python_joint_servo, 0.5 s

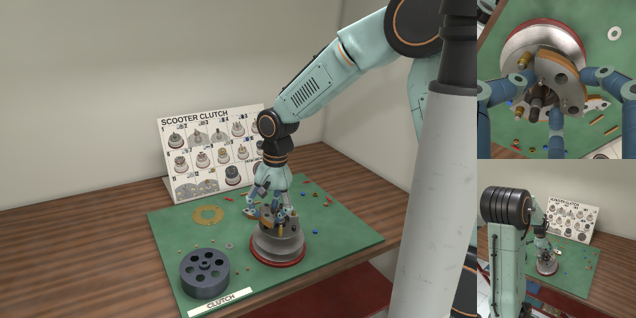R joints -16 12 119 -3 42 5, 381 111 143, 0 1 -100, 98 21 0, 49, tips 0 -31 146, 31 17 146, -28 16 146. Torso joints 280. Base. Camera -172 471 654, 79 -38 -48, -42 -91 1
arm.servo_j([-0.275, 0.212, 2.068, -0.044, 0.735, 0.093])
arm.gripper.move(0.049)
arm.move_thumb(0.000, -0.031, 0.146)
arm.move_index(0.031, 0.017, 0.146)
arm.move_middle(-0.028, 0.016, 0.146)
torso.move(0.280)
base.move(0.000, 0.000, 0.000)

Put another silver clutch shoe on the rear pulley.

arm.servo_j([-0.273, 0.222, 2.075, -0.044, 0.718, 0.091])
arm.gripper.move(0.053)
arm.move_thumb(0.000, -0.034, 0.146)
arm.move_index(0.033, 0.019, 0.146)
arm.move_middle(-0.030, 0.017, 0.146)
